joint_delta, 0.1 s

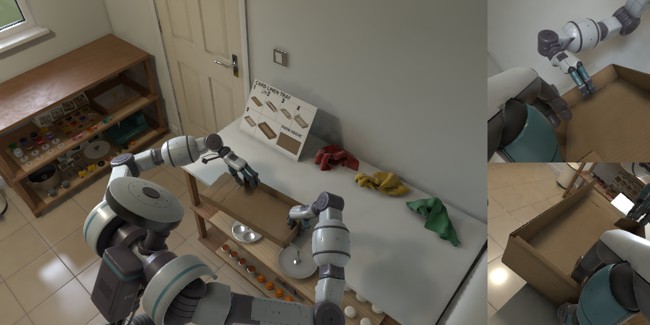R joints 91 45 -50 96 102 -89 -62, 702 -180 822, 0 1 -100, -27 96 1, 3, tips 22 49 151, 29 74 153, 5 71 153. L joints 88 56 -54 101 127 -55 -62, 711 148 871, 5 -49 -87, -10 86 -50, 75, tips 22 -10 153, 30 -106 155, 6 -106 154. Torso joints 306. Base. Camera -144 -809 2293, 47 53 -71, 71 -70 -6

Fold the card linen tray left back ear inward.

R496498496497494503495497t503525489i500482493m500494498 L511473496477486498506498t500498500i500500500m500500500 B500500500
